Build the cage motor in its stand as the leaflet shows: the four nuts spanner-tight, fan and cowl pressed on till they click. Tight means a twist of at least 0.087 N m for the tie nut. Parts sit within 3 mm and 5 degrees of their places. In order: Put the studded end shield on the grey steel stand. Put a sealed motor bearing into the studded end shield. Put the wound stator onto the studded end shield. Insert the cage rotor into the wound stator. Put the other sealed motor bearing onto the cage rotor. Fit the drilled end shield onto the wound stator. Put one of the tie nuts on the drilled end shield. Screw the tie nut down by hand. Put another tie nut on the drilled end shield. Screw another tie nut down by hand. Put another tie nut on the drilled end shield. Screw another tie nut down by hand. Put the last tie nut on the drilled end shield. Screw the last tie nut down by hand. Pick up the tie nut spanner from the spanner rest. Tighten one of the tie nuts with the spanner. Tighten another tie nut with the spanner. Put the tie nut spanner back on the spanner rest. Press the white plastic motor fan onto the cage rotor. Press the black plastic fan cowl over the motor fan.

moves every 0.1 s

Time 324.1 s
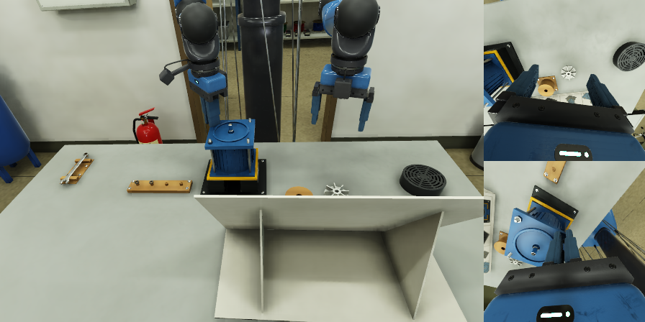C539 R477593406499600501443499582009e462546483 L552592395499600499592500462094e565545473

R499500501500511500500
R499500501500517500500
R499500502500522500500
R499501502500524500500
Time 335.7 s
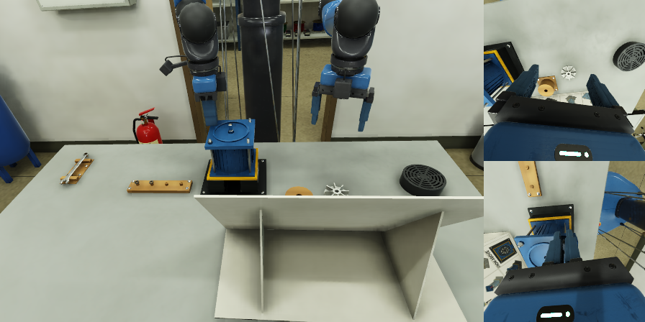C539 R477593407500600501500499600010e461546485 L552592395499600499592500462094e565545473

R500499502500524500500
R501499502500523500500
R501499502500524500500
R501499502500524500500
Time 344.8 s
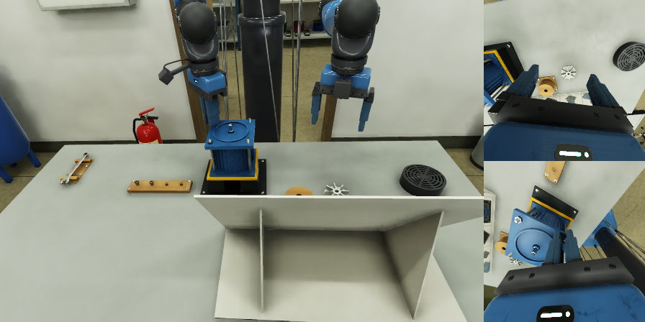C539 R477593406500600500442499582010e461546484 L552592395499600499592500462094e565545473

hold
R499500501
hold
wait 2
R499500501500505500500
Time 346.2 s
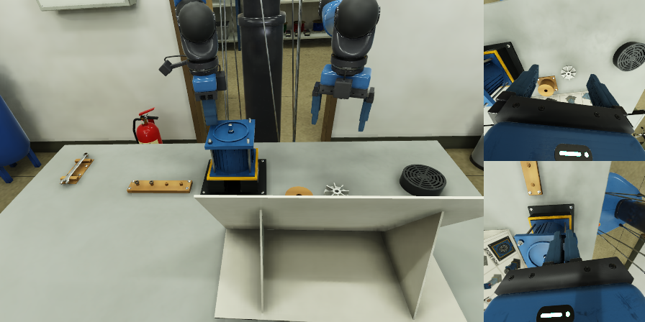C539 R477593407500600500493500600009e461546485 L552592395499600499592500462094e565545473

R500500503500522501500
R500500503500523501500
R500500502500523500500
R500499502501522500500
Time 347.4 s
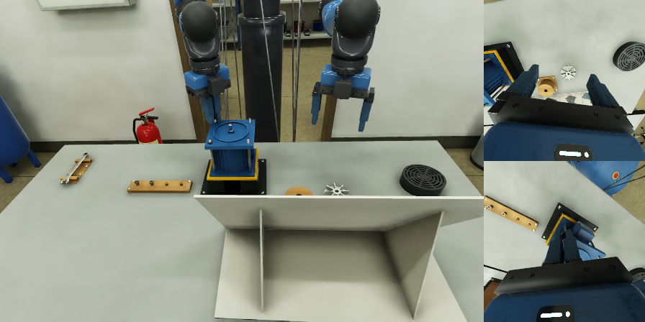C539 R478593409500600500581500559009e461546486 L552592395499600499592500462094e565545473

R499499501500502500500
hold
hold
R500500501500505500500
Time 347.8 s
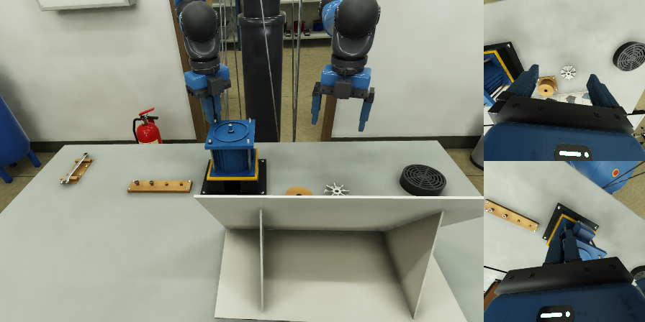C539 R478593409501600500582499557009e461546486 L552592395499600499592500462094e565545473

R500500502500510500500
R500500502500515500500
R501500502501520500500
R501500502501523500500
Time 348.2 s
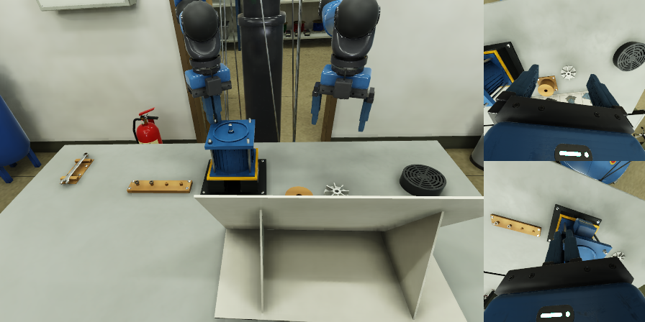C539 R478593409501600500593499537009e461546486 L552592395499600499592500462094e565545473

R501501501500523500500
R501500501500522500500
R501500501500522500500
R501500501501523500500
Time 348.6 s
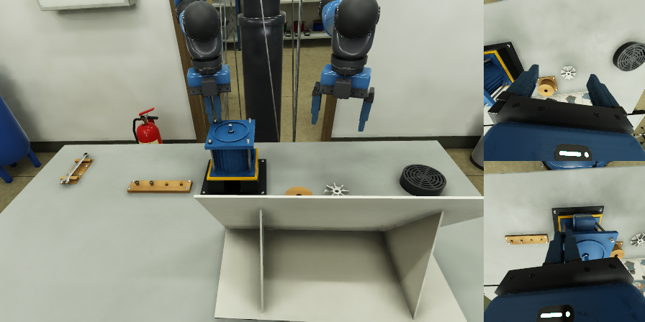C539 R479593409501600500600499504009e461546486 L552592395499600499592500462094e565545473

R501500500501523500500
R501500500500523500500
R501500500500523500500
R501500500500522500500
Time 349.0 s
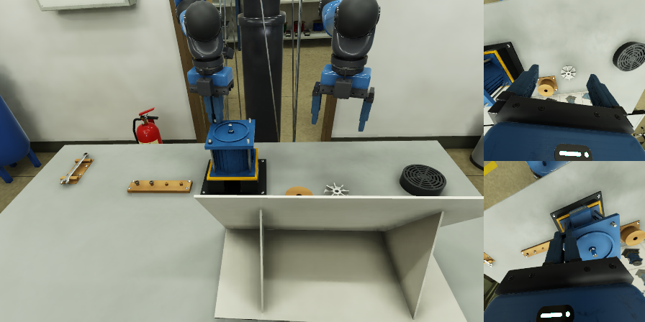C539 R480593409501600500596499473009e461546486 L552592395499600499592500462094e565545473

R501500500500522500500
R501500500500523500500
R501500500500523500500
R501500500500522500500
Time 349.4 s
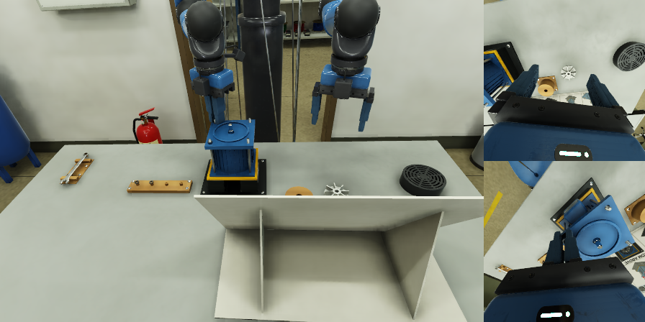C539 R480593409501600499581499441009e461546486 L552592395499600499592500462094e565545473

R501500500500521500500
R501500500500518500500
R500500500500513500500
R500500500500506500500
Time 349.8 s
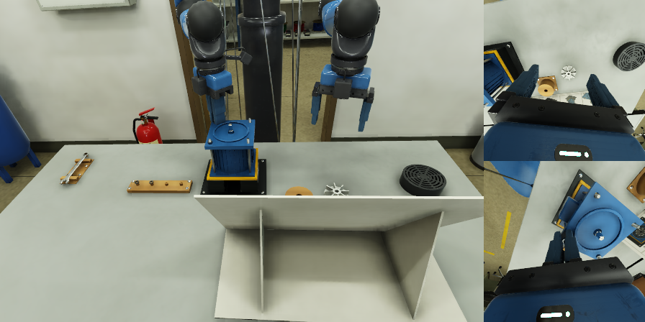C539 R481593408500600499559499419009e461546485 L552592395499600499592500462094e565545473

hold
hold
R500500500500500500506
hold
hold
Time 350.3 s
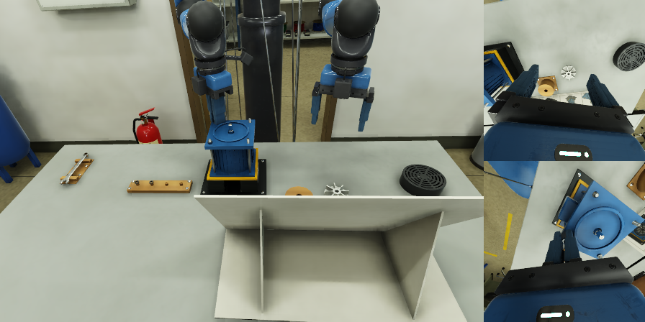C539 R481593408500600499558499418011e462546485 L552592395499600499592500462094e565545473

hold
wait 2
R500499500
R499497500
R499496500500499500500
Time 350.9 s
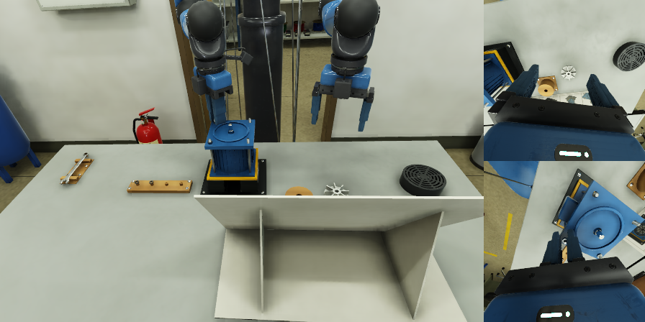C539 R481593408500600499558499418015e462546485 L552592395499600499592500462094e565545473

R500496501500497500500
R500496501500494500500
R500498501501491500500
R500499501500486500500
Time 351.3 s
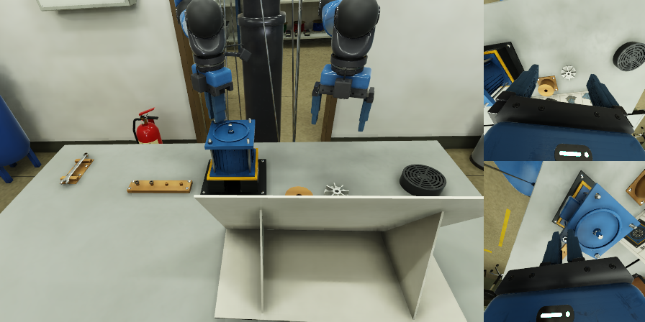C539 R481591408500600499563499423015e462546485 L552592395499600499592500462094e565545473

R500500501500479500500
R499500501500476500500
R498500501500475500500
R498500501500475500500
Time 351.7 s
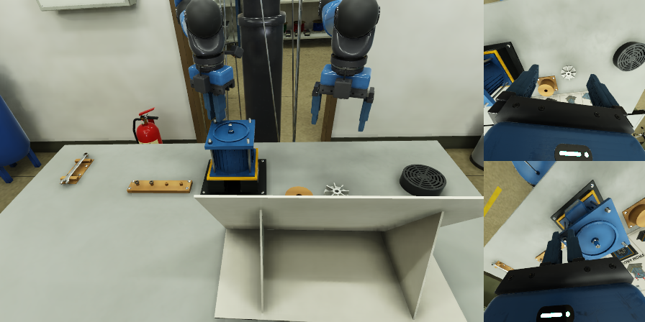C539 R480591409501600500587499451015e461546486 L552592395499600499592500462094e565545473

R498499501500475500500
R498500500500476500500
R498500500500476500500
R499500500500475500500
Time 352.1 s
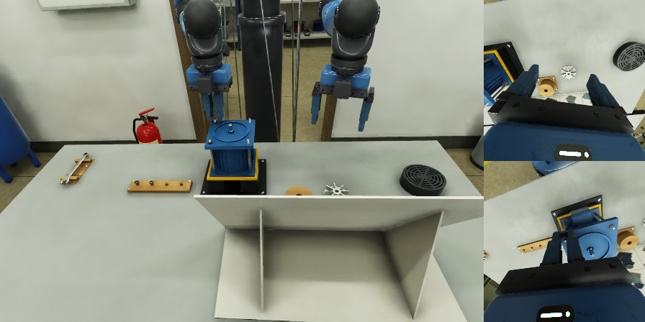C539 R479591409501600500599499487015e461546486 L552592395499600499592500462094e565545473

R499500501500475500500
R498500501500475500500
R498499500500475500500
R498499500500475500500
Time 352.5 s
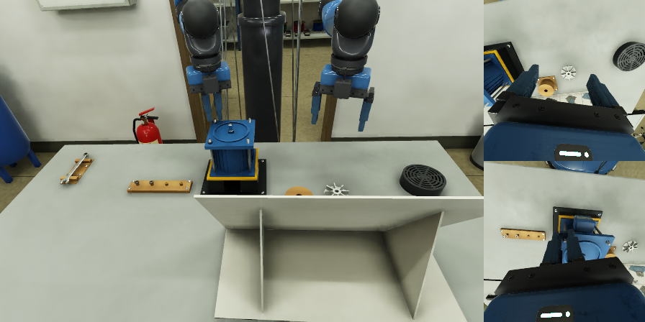C539 R479591409501600500597499525015e461546486 L552592395499600499592500462094e565545473

R498499499500475500500
R498500500500475500500
R498500500500475500500
R499500500500476500500
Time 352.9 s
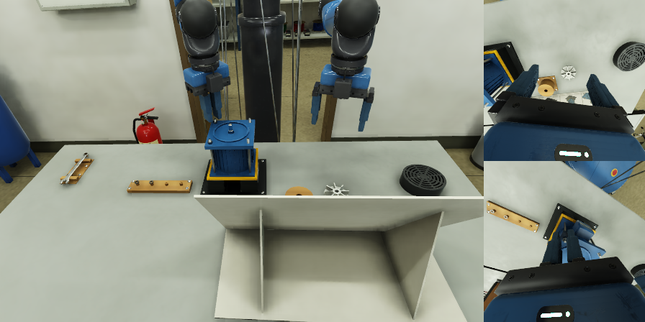C539 R478591409501600501580499560015e461546486 L552592395499600499592500462094e565545473

R499500499500476500500
R499500498500475500500
R499500498500475500500
R500500498500475500500
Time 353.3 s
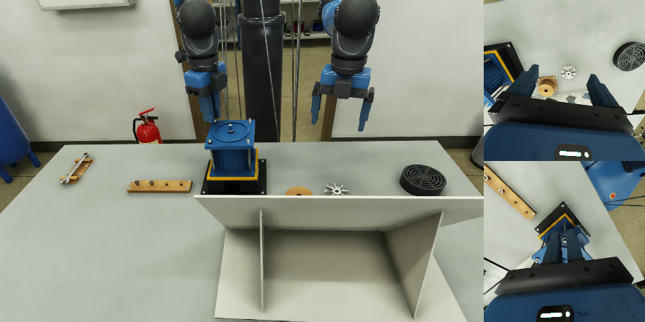C539 R477592408501600501552499586015e461546485 L552592395499600499592500462094e565545473

R500500498500475500500
R499500499499475500500
R499500499499475500500
R500500499500475500500
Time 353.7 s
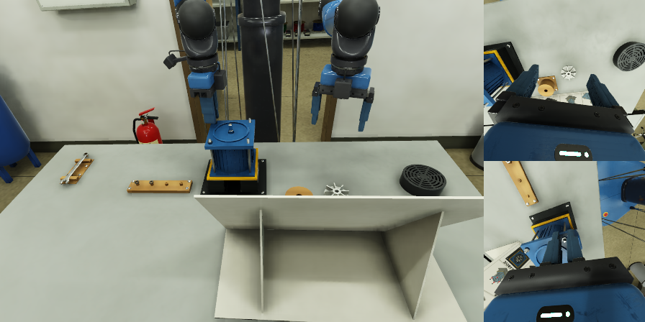C539 R477592408501600500515500599015e461546485 L552592395499600499592500462094e565545473

R500500499500476501500
R500500499500476501500
R500499498500475500500
R500499498500475500500
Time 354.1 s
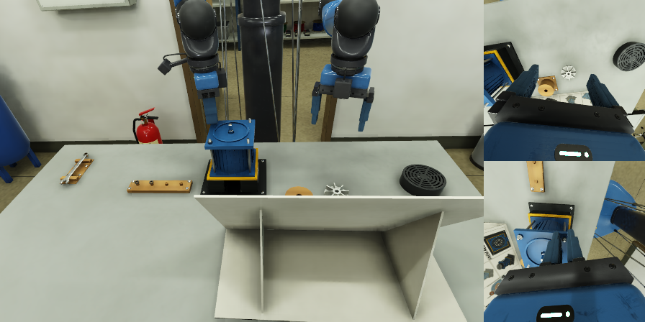C539 R477592407500600501477499597015e461546484 L552592395499600499592500462094e565545473

R500500498500475500500
R500500499500478500500
R500499499500483500500
R501500500500489500500
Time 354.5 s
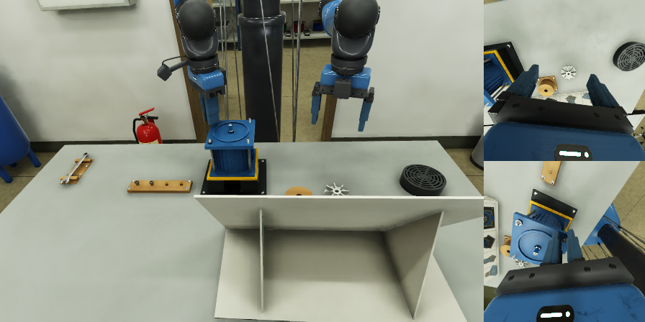C539 R477592406499600501447499585015e461546484 L552592395499600499592500462094e565545473

R501501500500494500500
R500502500
R500503500
R500503500
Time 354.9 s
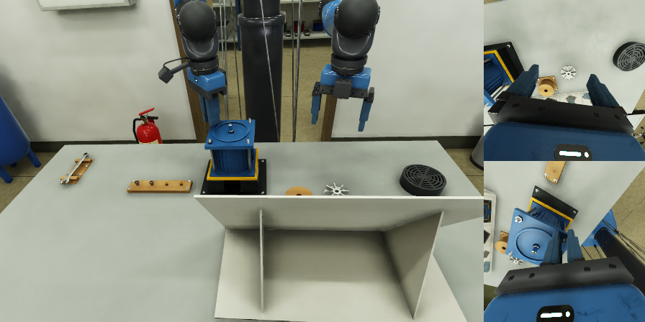C539 R477593406499600501442499582015e461546484 L552592395499600499592500462094e565545473

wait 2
R500500500
hold
R500500500500500500497
R500500500500500500496
hold
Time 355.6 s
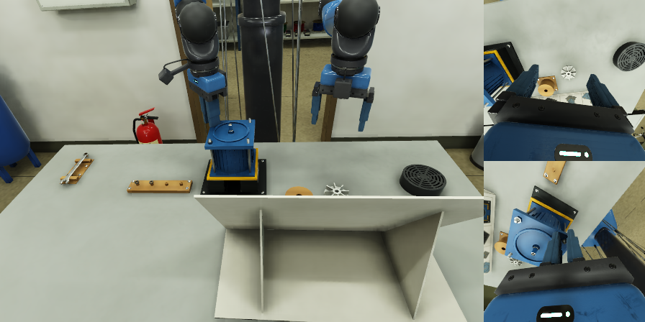C539 R477593406499600501442499582012e461546484 L552592395499600499592500462094e565545473

R500499500500500500497
hold
hold
hold
hold
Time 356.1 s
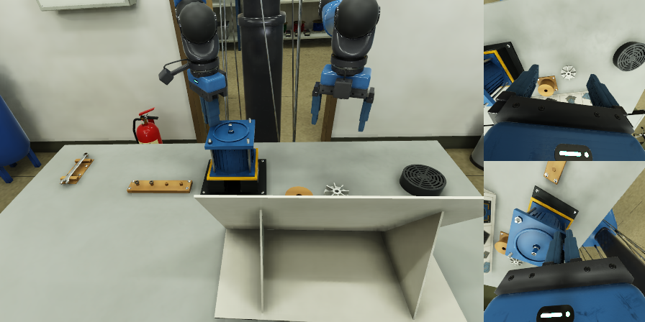C539 R477593406499600500442499582010e461546483 L552592395499600499592500462094e565545473

R499500501500505500496
R499500502500510500500
R499500502500516500500
R499500502500521500509
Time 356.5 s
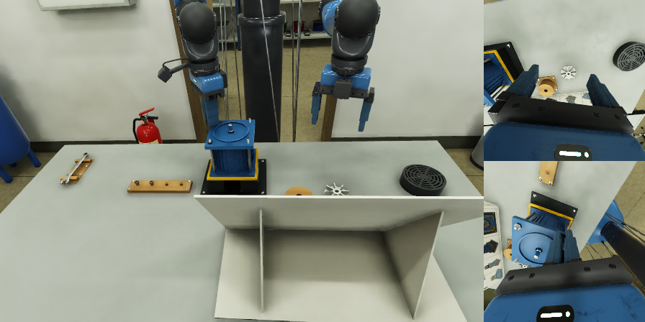C539 R477593406500600500455500589009e461546484 L552592395499600499592500462094e565545473

R499499502500523500500
R499499502500523500500
R499499502500522500500
R499499502500522500500
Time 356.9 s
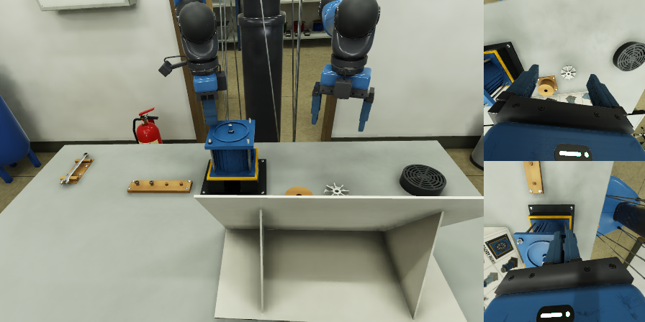C539 R477593407500600500492500600010e461546485 L552592395499600499592500462094e565545473

R500499503500522500509
R500498503501523500500
R500498503501523500500
R500499503500522500500
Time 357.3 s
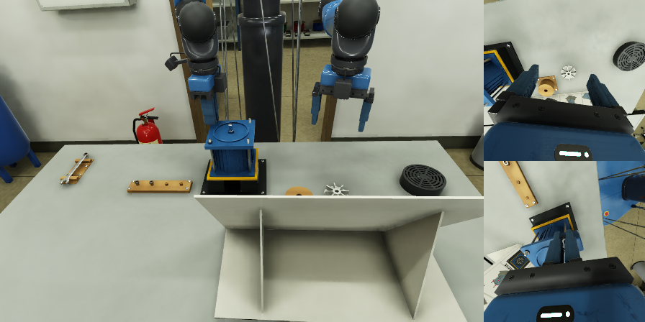C539 R477593408500600501527499596010e461546485 L552592395499600499592500462094e565545473

R500499503500522500500
R500499503500523500500
R501499502500523500500
R501499502501522500500
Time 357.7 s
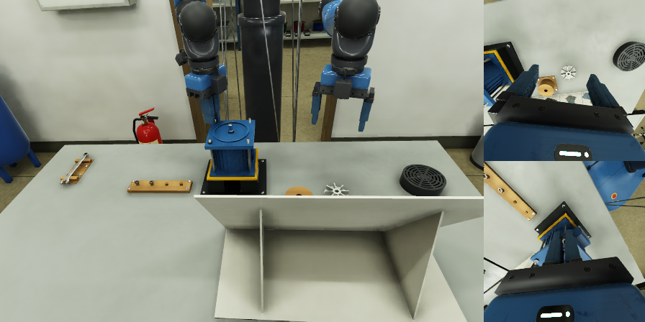C539 R477593408500600500559500581010e461546486 L552592395499600499592500462094e565545473

R501499502501522500500
R501500502500522500509
R501500502500518500500
R501500501500512500500
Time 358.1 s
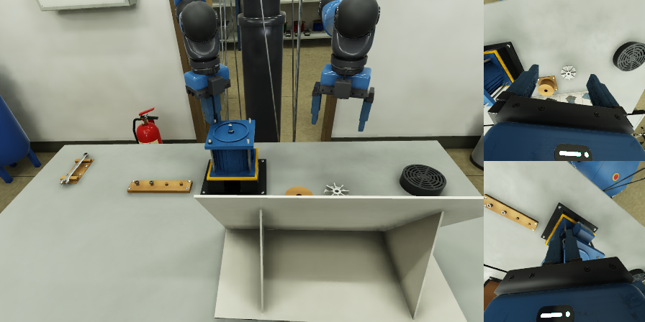C539 R478593409500600500578500562010e461546486 L552592395499600499592500462094e565545473

R501500501500506500500
hold
hold
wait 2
R500500501500505500500
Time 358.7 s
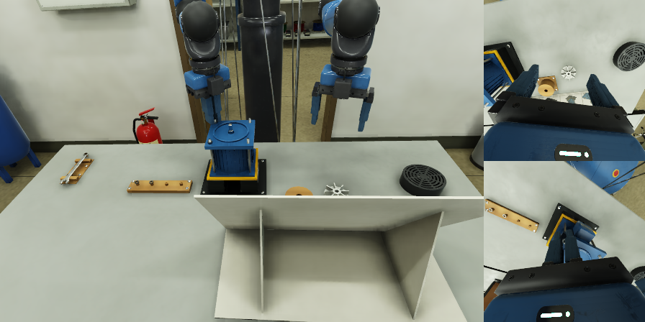C539 R478593409500600500582500558010e461546486 L552592395499600499592500462094e565545473

R500500501500511500500
R501500501500516500500
R501500501500520500500
R501500501500522499500
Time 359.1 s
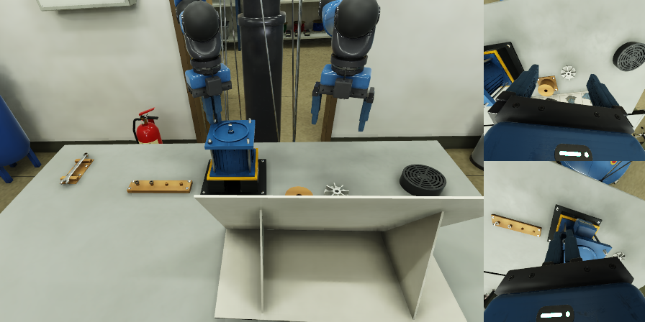C539 R478593409500600500591500541010e461546487 L552592395499600499592500462094e565545473

R501500501501523499500
R501500500501523500500
R501500500500523501509
R501500500500523500500
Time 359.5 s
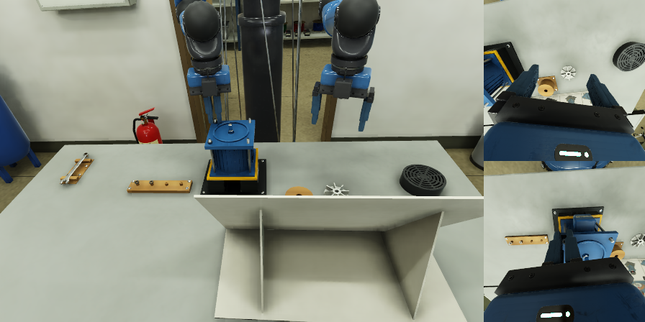C539 R479593409501600500600499508010e461546486 L552592395499600499592500462094e565545473

R501500499500522500500
R501500499500522500500
R501500499500523500509
R501500499500523500500
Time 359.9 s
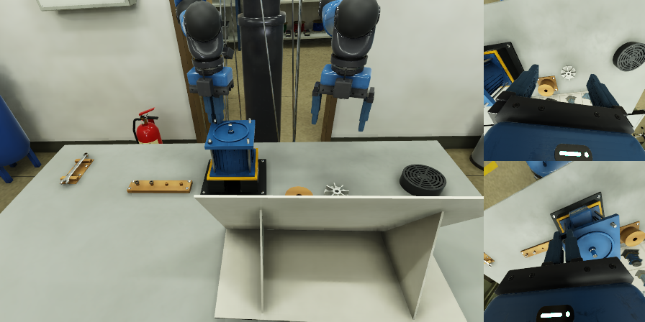C539 R480593409501600500595499469011e461546486 L552592395499600499592500462094e565545473

R501500500500522500500
R500500500500522500500
R500500500500523500500
R500500500500523501500
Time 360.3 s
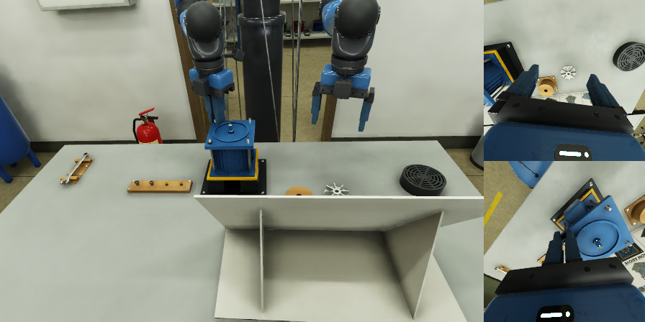C539 R480593409501600500579499438011e461546486 L552592395499600499592500462094e565545473

R501500500500522501500
R500500500500517500500
R500500500500512500497
R499500500500507500509
